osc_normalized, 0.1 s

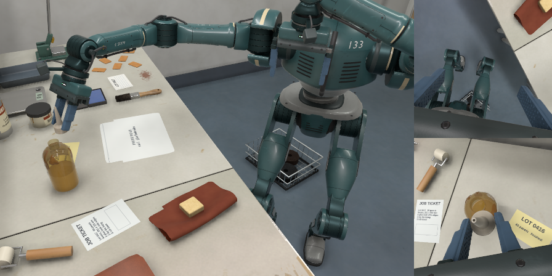R 563 -641 942, 52 -15 -84, -30 -95 -1, 35. L 346 -65 1093, 0 0 -100, 0 -100 0, 110. Camera 1182 9 1508, -75 -28 -60, -35 94 1

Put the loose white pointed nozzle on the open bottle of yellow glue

[0.026, -0.003, -0.002, 0.000, 0.000, 0.000, 0.64, 0.000, 0.000, 0.000, 0.000, 0.000, 0.000, -1.00]
